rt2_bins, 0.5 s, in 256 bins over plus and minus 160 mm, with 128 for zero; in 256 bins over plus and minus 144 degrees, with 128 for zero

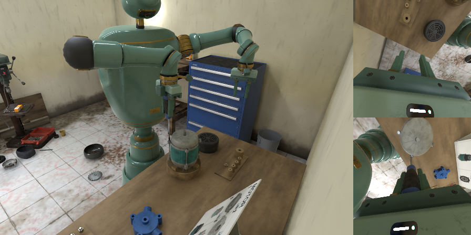R 346 -52 308, 1 -4 -100, 100 1 1, 29. L 391 337 312, 0 0 -100, -86 -50 0, 40. Base. Camera 971 -456 676, -72 52 -47, 58 82 1

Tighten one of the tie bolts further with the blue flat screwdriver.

0 126 129 127 128 128 100 211 128 128 128 128 128 128 163 128 128 128
